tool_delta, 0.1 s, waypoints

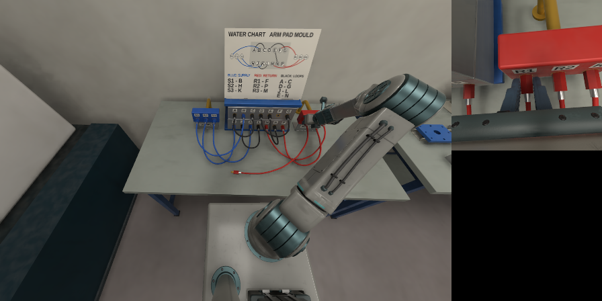R 470 628 635, 2 82 58, 100 0 -3, 19. Base. Head 0 55. Camera 1536, 0 82 57, 100 0 0

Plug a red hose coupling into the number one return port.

R501499499501499500511 B500500500 E500496
